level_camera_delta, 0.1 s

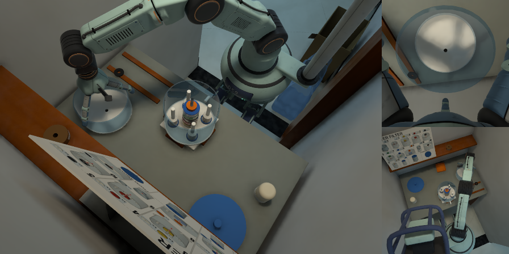R -267 814 474, 0 100 0, -98 0 -21, 142, tips 0 -109 127, 95 55 129, -95 55 129. Base. Camera 916, 5 91 42, 100 -6 0

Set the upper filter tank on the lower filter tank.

R500515500500500500500t500500500i500500500m500500500 B500500500
